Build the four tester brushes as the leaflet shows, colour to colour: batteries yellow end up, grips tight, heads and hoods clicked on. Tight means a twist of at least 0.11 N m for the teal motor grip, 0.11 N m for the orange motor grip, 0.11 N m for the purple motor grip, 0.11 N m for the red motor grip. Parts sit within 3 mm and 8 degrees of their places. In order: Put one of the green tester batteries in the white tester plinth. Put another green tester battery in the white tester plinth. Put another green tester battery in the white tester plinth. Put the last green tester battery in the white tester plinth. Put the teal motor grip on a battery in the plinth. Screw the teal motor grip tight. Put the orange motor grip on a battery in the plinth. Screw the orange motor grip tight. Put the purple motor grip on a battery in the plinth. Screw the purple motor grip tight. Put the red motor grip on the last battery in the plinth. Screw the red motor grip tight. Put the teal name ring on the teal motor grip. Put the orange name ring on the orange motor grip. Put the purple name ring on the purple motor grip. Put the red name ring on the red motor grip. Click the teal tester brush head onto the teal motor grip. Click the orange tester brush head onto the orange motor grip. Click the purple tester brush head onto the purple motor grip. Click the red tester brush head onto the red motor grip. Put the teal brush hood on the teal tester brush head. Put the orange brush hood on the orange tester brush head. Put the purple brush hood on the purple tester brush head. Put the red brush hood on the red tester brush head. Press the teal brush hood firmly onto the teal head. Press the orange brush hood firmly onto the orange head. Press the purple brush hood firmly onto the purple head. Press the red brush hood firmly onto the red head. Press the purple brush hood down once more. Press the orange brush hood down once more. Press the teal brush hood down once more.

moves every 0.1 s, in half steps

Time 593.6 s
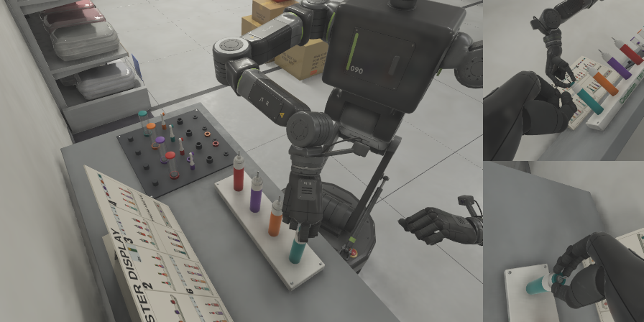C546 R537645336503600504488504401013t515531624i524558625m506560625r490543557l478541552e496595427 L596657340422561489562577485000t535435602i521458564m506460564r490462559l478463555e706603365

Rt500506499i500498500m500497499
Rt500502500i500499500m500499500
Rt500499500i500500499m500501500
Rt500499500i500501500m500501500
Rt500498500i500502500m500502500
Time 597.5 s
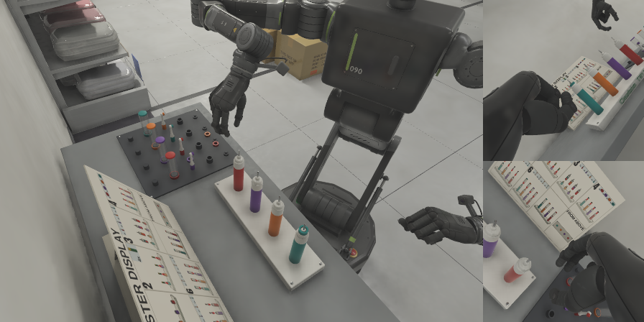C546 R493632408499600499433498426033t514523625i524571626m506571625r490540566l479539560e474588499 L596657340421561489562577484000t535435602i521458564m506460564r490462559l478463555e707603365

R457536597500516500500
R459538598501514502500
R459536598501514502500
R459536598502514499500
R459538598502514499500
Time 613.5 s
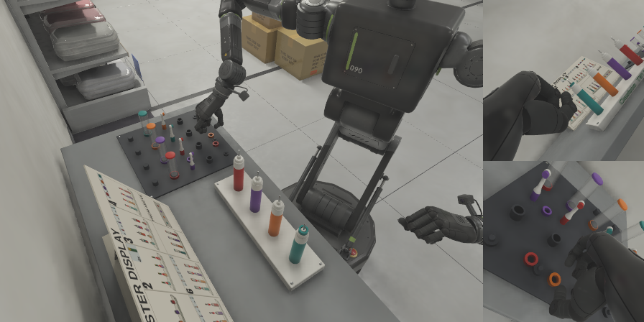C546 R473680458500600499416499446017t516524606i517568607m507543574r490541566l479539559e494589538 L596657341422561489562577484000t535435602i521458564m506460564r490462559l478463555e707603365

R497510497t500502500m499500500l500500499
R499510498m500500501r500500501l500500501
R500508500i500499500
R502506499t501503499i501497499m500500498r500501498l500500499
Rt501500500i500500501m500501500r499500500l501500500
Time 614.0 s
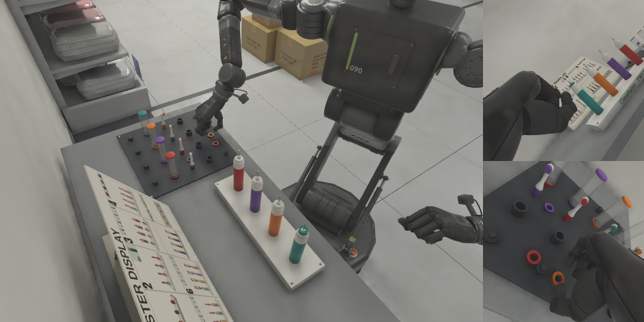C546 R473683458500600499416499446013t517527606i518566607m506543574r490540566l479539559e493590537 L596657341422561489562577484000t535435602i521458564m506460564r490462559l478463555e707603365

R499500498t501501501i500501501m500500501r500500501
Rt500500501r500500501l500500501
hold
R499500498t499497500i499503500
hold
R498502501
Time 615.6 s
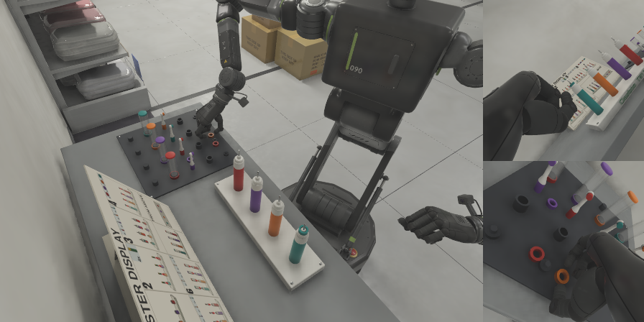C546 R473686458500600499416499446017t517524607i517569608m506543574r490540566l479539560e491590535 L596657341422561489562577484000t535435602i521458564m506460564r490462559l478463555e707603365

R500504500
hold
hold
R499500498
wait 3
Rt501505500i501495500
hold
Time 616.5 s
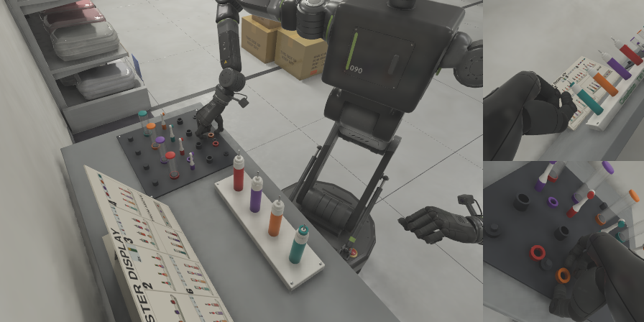C546 R473687459500600499416499446015t517525607i517568608m506543574r490540566l479539560e491590535 L596657341422561489562577484000t535435602i521458564m506460564r490462559l478463555e707603365

Ri501495500
Ri500495500
Rt500501500i500495500
Rt499498499i500499499
Rt500501498i501498498m500500498r500500498l500500498
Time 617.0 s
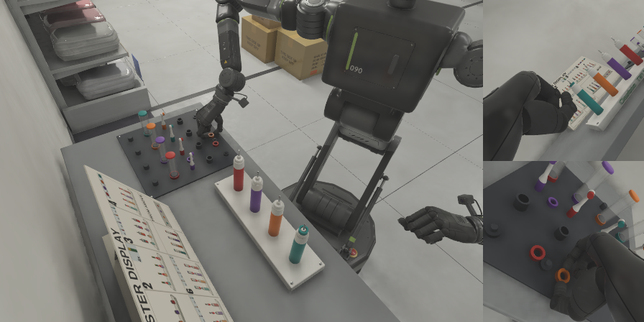C546 R473687459500600499416499446010t517528607i518562608m506543574r490540566l479539560e491590535 L596657341422561489562577484000t535435602i521458564m506460564r490462559l478463555e707603365

Rt500502498m500500497r500500497l501500497
Rt501504499i501497499m500500497r500500497
Ri500496499m500500497r500500497l501501497
R500500497m500500497r500500497
Rt500503500i500496499m500500497r500500497l500500498
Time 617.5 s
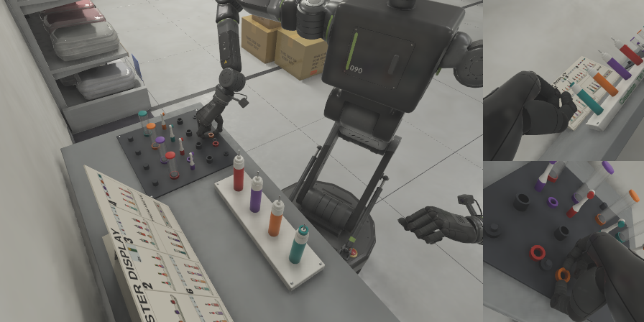C546 R473687458500600499416499446008t518530606i518562608m506543570r490540562l479540555e491590534 L596657341422561489562577484000t535435602i521458564m506460564r490462559l478463555e707603365

Rm500500497r500500497l500500498
Rt500502499i501495498m500500497
R498496501
R498492501m500501498r500501499l500501499
R499488498
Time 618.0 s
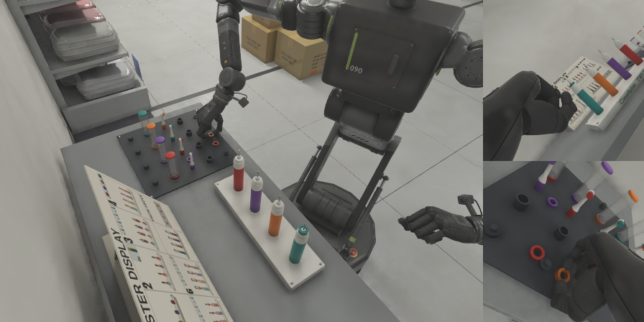C546 R473686459500600499416499446007t518531606i518562608m506544566r490541559l479540553e491590535 L596657341422561489562577484000t535435602i521458564m506460564r490462559l478463555e707603365

R500486497
R499484498m500500499r499501499l500501499
R499484498
R499484498
R499484498
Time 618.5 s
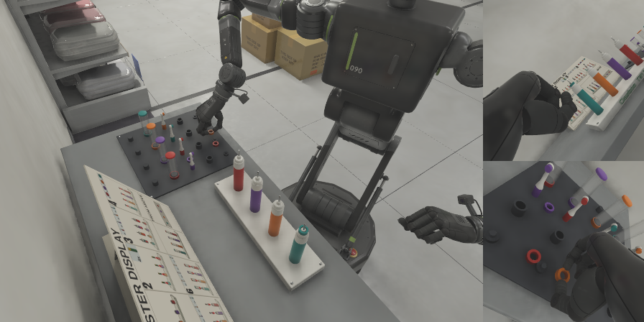C546 R473682459500600499416499446008t518531606i518562608m506544564r490542558l478542552e493589537 L596657341421561489562577484000t535435602i521458564m506460564r490462559l478463555e707603365

R499486498
R499490498
hold
hold
hold
R500490497
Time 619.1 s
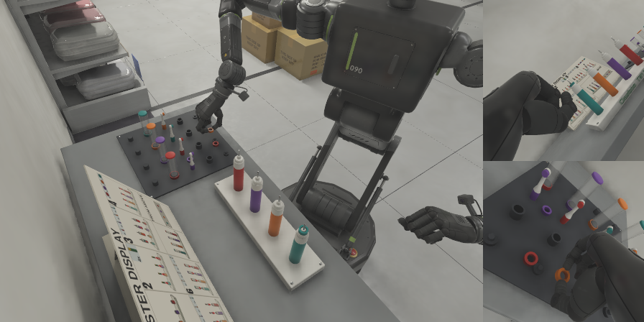C546 R473680459500600499416499446007t518531606i518562608m506544564r490542558l478542552e494589538 L596657341422561489562577484000t535435602i521458564m506460564r490462559l478463555e707603365

R500480497
R499468498
R500458500
R500448500
R500438500
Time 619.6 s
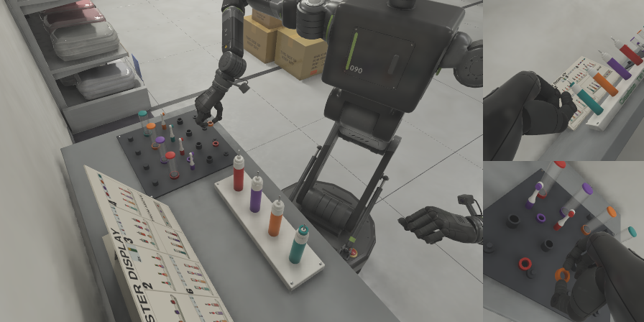C546 R473671459500600499416499446007t518531606i518562608m506544564r490542558l478542552e498587543 L596657341421561489562577484000t535435602i521458564m506460564r490462559l478463555e707603365

R499424498
R501414494
R509410477
R517412458
R525422439502498499500
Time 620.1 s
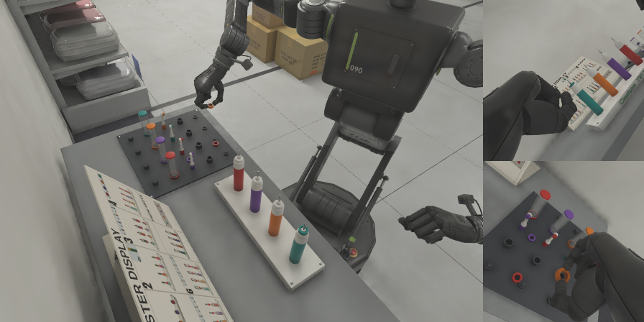C546 R475649455499600499416499446007t518531606i518562608m506544564r490542558l478542552e502585546 L596657341421561489562577484000t535435602i521458564m506460564r490462559l478463555e707603365

R527434432
R518460452502500499500
hold
R499498498
R500500500
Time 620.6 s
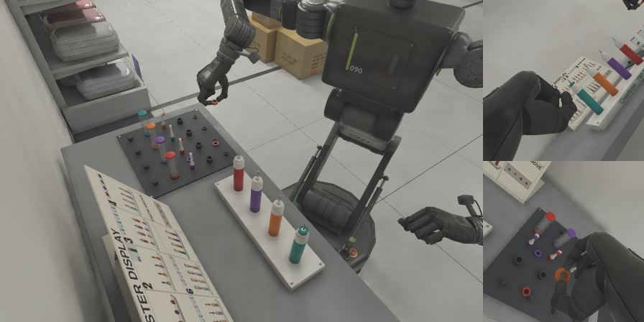C546 R479641445500600500416500446007t518531606i518562608m506544564r490542558l478542552e494587538 L596657340421561489562577484000t535435602i521458564m506460564r490462559l478463555e706603365

hold
hold
hold
hold
R498496491500498500500
R500494482500494500500
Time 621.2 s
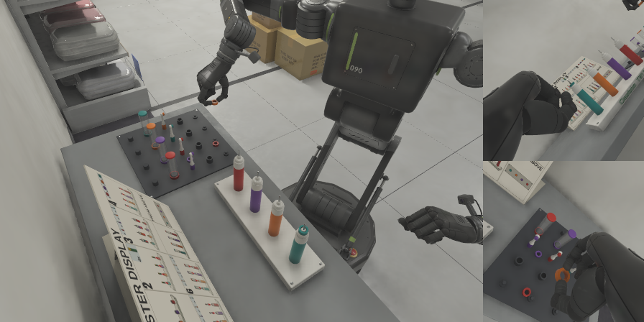C546 R479640444500600500417500445007t518531606i518562608m506544564r490542558l478542552e494587538 L596657341421561489562577484000t535435602i521458564m506460564r490462559l478463555e707603365

R500490469500490500500
R498488460500488500500
R501482450500484500500
R502478442500482500500
R506476428500478500500
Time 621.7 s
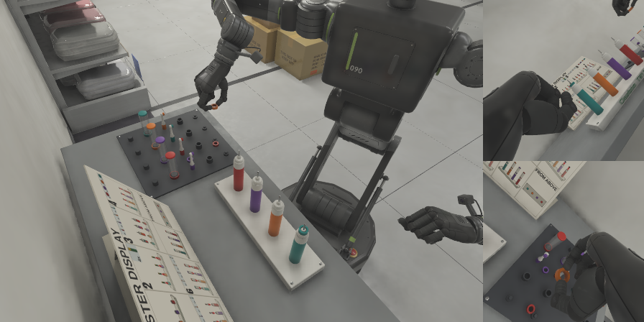C546 R480636432500600500425500434007t518531606i518562608m506544564r490542558l478542552e487588529 L596657341422561489562577484000t535435602i521458564m506460564r490462559l478463555e707602365

R511476416500476500500
R521480408500474500500
R531486405500474500500e460498406
R542490406500474500500
R548494410498476501500
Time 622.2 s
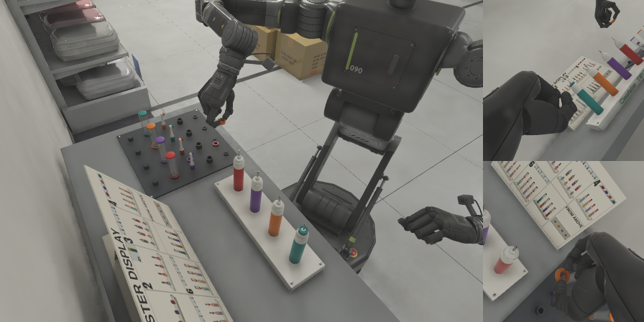C546 R488632408500600501442501418007t518531606i518562608m506544564r490542558l478542552e476589505 L596657340422561489562577484000t535435602i521458564m506460564r490462559l478463555e707602365

R553498413500476500500
R554500415500476500500
R557498418500476500500e493498403
R560496415499476498500e498494403
R558496416499476498500
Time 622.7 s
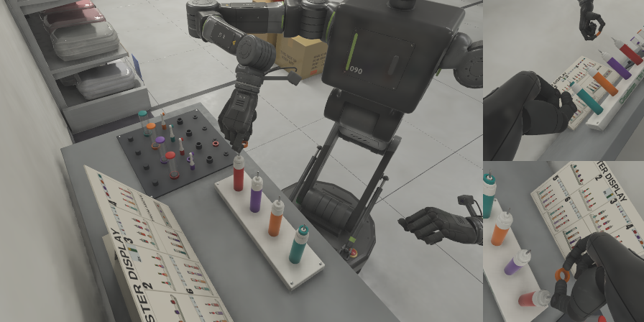C546 R503632385500600501462501408007t518531606i518562608m506544564r490542558l478542552e473589479 L596657340422561489562577485000t535435602i521458564m506460564r490462559l478463555e707603365

R560498415500476500500
R558500416500476500500
R557498418498478501500
R553500423497480500500e524498419
R547502431499480498500
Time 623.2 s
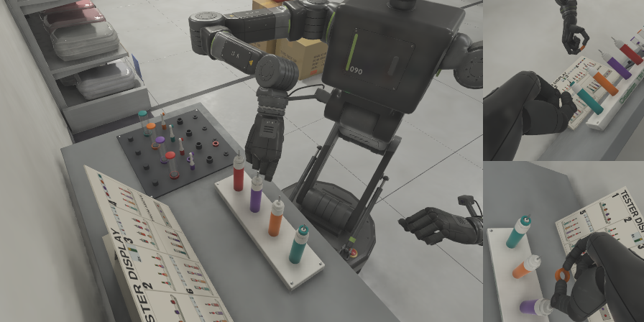C546 R519632363500600502481502402007t518531606i518562608m506544564r490542558l478542552e478590455 L596657340422561489562577485000t535435602i521458564m506460564r490462559l478463555e707603365

R535514445500484500500
R526524459498488501500
R512534480
R503536495
R500530503499500498500
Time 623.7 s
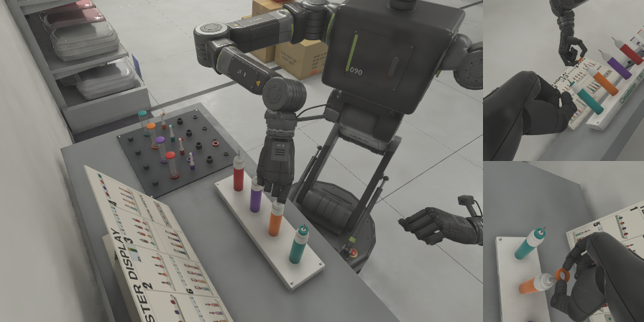C546 R524640355499600502488502401007t518531606i518562608m506544564r490542558l478542552e482593445 L596657340422561489562577485000t535435602i521458564m506460564r490462559l478463555e707603365

R500520503
R498508501
hold
R500500503
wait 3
R498498504
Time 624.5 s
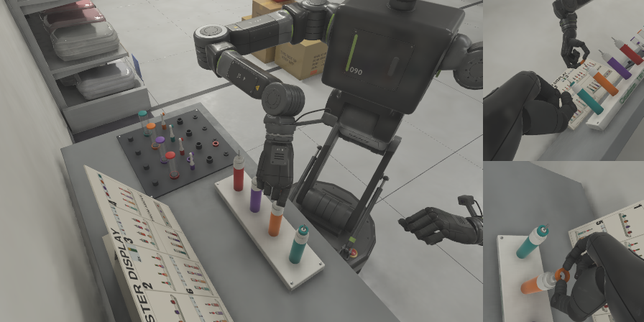C546 R524642355500600502489502401007t518531606i518562608m506544564r490542558l478542552e482595446 L596657340422561489562577485000t535435602i521458564m506460564r490462559l478463555e707603365

R499498506
hold
hold
hold
R500500500
R499504498
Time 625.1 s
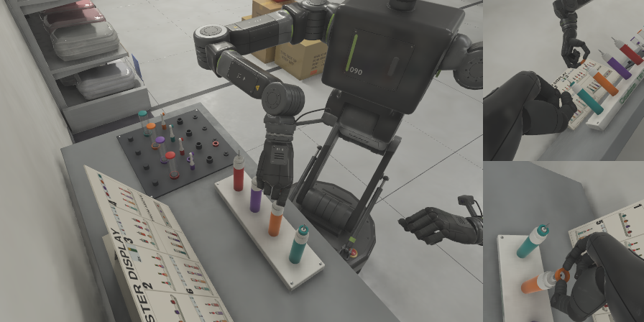C546 R524642356500600502488501401007t518531606i518562608m506544564r490542558l478542552e482595446 L596657340422561489562577485000t535435602i521458564m506460564r490462559l478463555e707603365

R499508498
R498508501
R498510501
R498510501
R498510501
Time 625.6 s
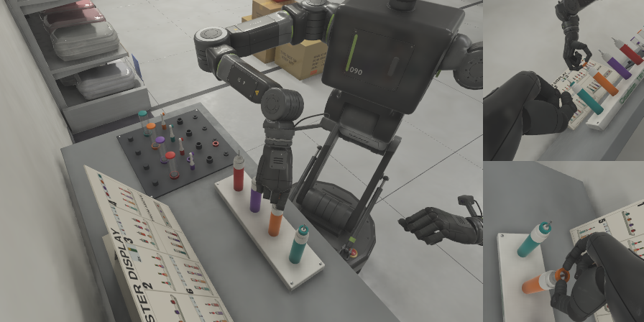C546 R524645355500600502488502401007t518531606i518562608m506544564r490542558l478542552e482597446 L596657340422561489562577485000t535435602i521458564m506460564r490462559l478463555e707603365

R498508501
R500506503
R500504503
hold
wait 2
R500500500
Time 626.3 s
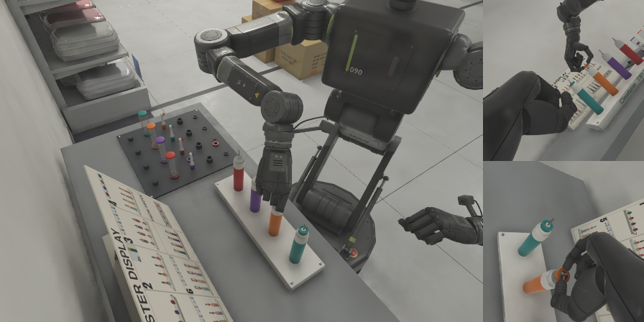C546 R524647355500600502488502401007t518531606i518562608m506544564r490542558l478542552e482598446 L596657340422561489562577485000t535435602i521458564m506460564r490462559l478463555e707603365

R500502500
R500506503
R500506503
R500506503
R500506503
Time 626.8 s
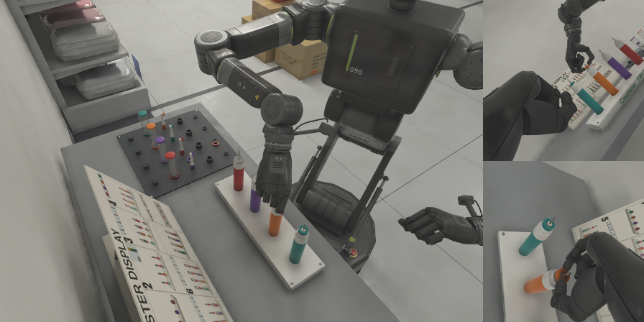C546 R524648355500600502488502401007t518531606i518562608m506544564r490542558l478542552e482599446 L596657340422561489562577485000t535435602i521458564m506460564r490462559l478463555e707603365

R500506503
R500504503
hold
hold
hold
Rt500501499i500498499
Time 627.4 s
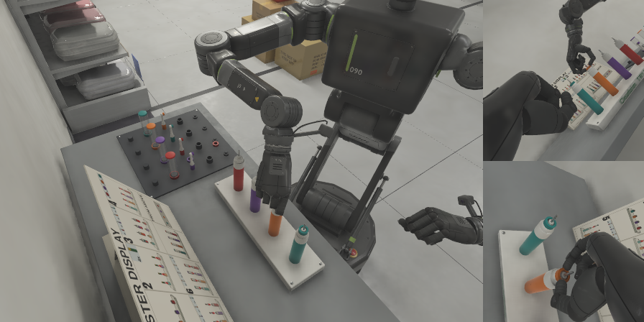C546 R524650355500600502488502401007t518531606i518562608m506544564r490542558l478542552e482599446 L596657340422561489562577485000t535435602i521458564m506460564r490462559l478463555e707603365

Rt500499500i500499500
Ri500501500
Rt500498500i500502500
Rt500498500i500502499
R498498501t500497500i500503500
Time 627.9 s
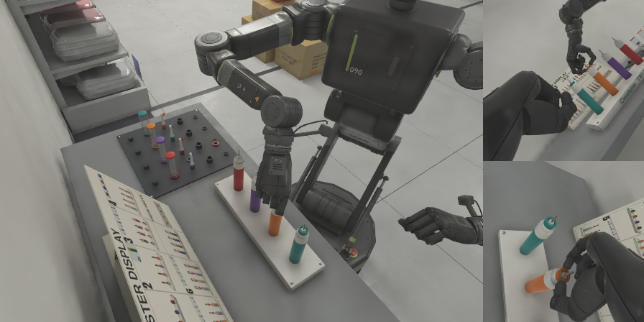C546 R524650355500600502489502401011t518529606i518564608m506544564r490542558l478542552e482599446 L596657340422561489562577485000t535435602i521458564m506460564r490462559l478463555e707603365

Rt499495501i499506500m500499504r500500502l500499502
Rt499496500m500500506r500500504l501497503
Rm500499507r500499503l501498504
Rm500500505r500500502l500500502
Rm500500504r500500502l500500502
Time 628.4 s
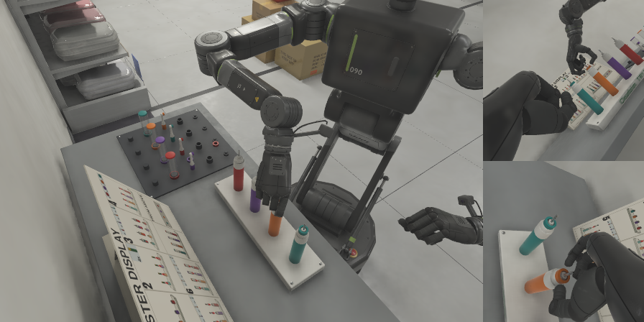C546 R524650355500600502489502401018t517524606i517570608m506543572r490541561l478540556e482599446 L596657340422561489562577485000t535435602i521458564m506460564r490462559l478463555e707603365

hold
Rr500500502l500500502
Rr500500502
Rl501500502
R500494503r500500502e502490499
R498484501r500499501
R498472501
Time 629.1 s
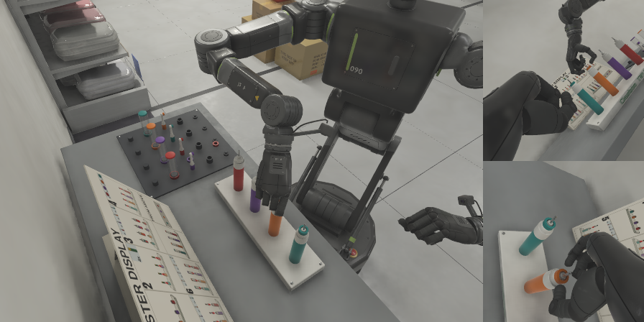C546 R524648355500600501488501401018t517524606i517570608m506544574r490541565l479539559e482598446 L596657340421561489562577484000t535435602i521458564m506460564r490462559l478463555e707602365

R498462501r500499501
R497448503
R497438503
R488440517500504500500t499496500i499504500
R476450540500510500500
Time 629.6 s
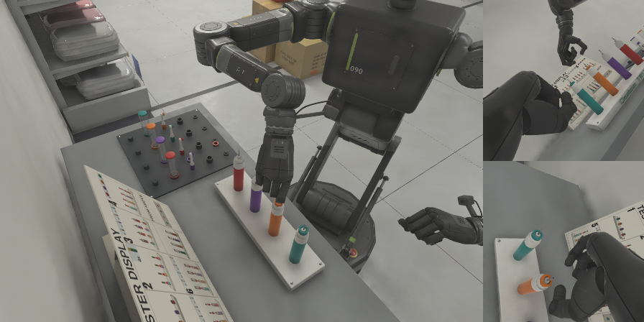C546 R523636356500600501487501401020t517523606i517571608m506544574r490540566l479539559e482592447 L596657340421561489562577485000t535435602i521458564m506460564r490462559l478463555e707603365

R461468563500518500500t499496500i499504500e476478556
R449486580500522500500t499494502i499506501e473486574
R443496588500524500500t500496501i500505500e473496587
R442502591500526500500t499492507i499508507e476502591
R440500591500526500500t499497502i499503502e480500596
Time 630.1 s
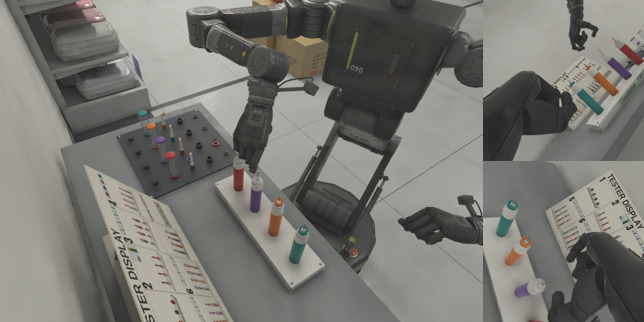C546 R509632376500600500468500405032t516514609i516580611m506544574r490540566l479539559e475589467 L596657340421561489562577484000t535435602i521458564m506460564r490462559l478463555e706602365

R438500592500524500500t499494508i499506509e488500600
R438498592500524500500e494498603
R437496593500526500500t500493510i500508511
R438500592502526499500t500498504i500502504
R440500591500526500500t500495505i500505504
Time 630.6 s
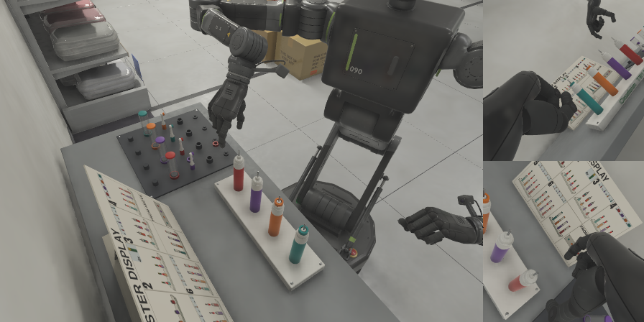C546 R493632400500600500447500415046t515506621i514590624m506544574r490540566l479539559e474589494 L596657340422561489562577484000t535435602i521458564m506460564r490462559l478463555e707603365

R444508587500526500500t500497503i500502502
R445514584502526499500t501492503i501507502
R448524576503528497500t502489501i501510500
R450538569503534497500t500487499i500512498
R455552562505536496500t499491498i500507498
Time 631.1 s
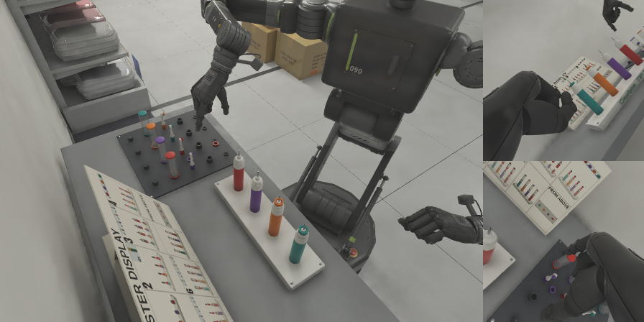C546 R479637421501600500427501432066t516493624i515603625m506544574r490540566l479539559e480590516 L596657341421561489562577484000t535435602i521458564m506460564r490462559l478463555e707603365

R459562557506536495500t499495499
R464570550505534496500
R471576544505530496500
R481580531503522497500
R488584517
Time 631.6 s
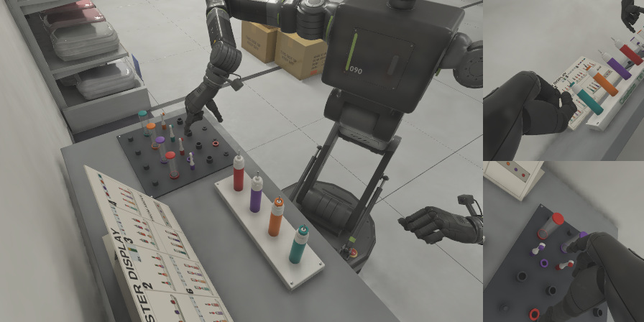C546 R471656434506600503411507455072t515488623i515605624m506544574r490540566l479539559e483592522 L596657341422561489562577484000t535435602i521458564m506460564r490462559l478463555e707603365

R497582505
R502570499500500500500
R503558497e490508482
R502548499
R500534497
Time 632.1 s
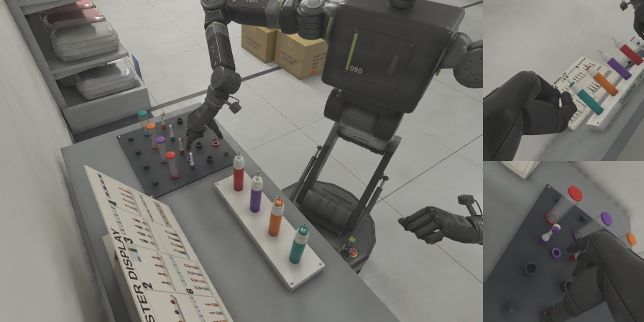C546 R470673435506600503411507456072t515488623i515605624m506544574r490540566l479539559e481595518 L596657340422561489562577484000t535435602i521458564m506460564r490462559l478463555e707602365

R500526500
R500514500
R500506500
hold
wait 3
R500500497
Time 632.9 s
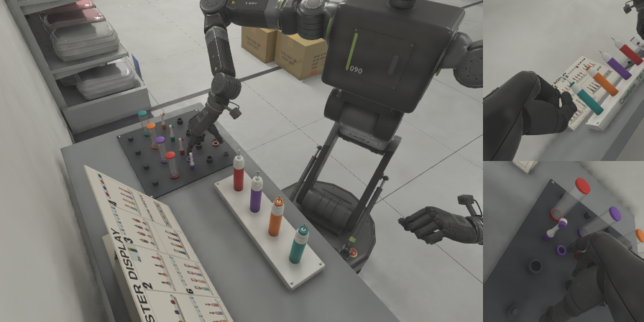C546 R471677435506600503411507456072t515488623i515605624m506544574r490540566l479539559e480596517 L596657340422561489562577484000t535435602i521458564m506460564r490462559l478463555e707603365

hold
hold
R499498498
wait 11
R500502497
R503504495
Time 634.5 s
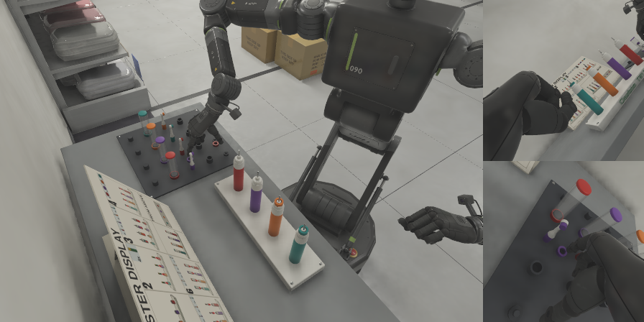C546 R471678434506600503411507456072t515488623i515605624m506544574r490540566l479539559e480596516 L596657340422561489562577484000t535435602i521458564m506460564r490462559l478463555e707603365

R504508492
R504508492
R502508496
R500508497
R499508498
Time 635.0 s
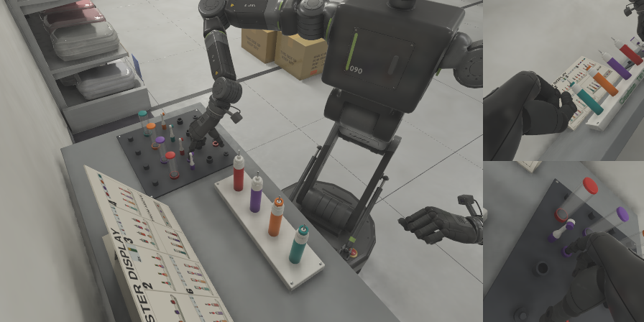C546 R471680433506600503411507456072t515488623i515605624m506544574r490540566l479539559e479598514 L596657340422561489562577484000t535435602i521458564m506460564r490462559l478463555e707603365

R499506498
R500504500
hold
hold
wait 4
Ri501499500
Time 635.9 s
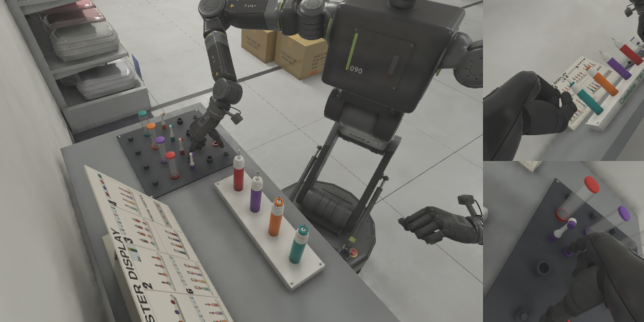C546 R471681433505600503411506456072t515488623i515606623m506544574r490540566l479539559e479598514 L596657340421561489562577484000t535435602i521458564m506460564r490462559l478463555e707603365

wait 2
Ri501497501
Ri500496501
Ri500494502
Ri500492502
R501502502i501491503
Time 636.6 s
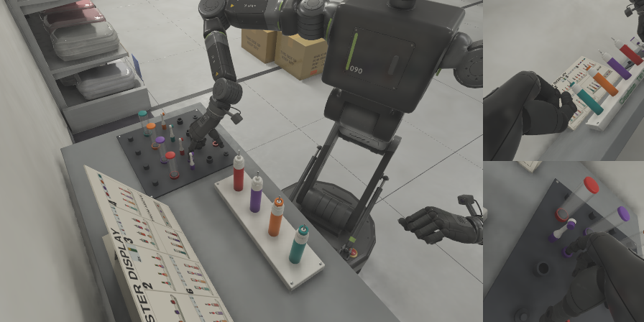C546 R471680433505600503411506456071t515488623i515604624m506544574r490540566l479539559e479598514 L596657340421561489562577484000t535435602i521458564m506460564r490462559l478463555e707603365

R505502503i501491503
R509502505i501491503
R511504507i501491502
R510504510
R510500510i500501500
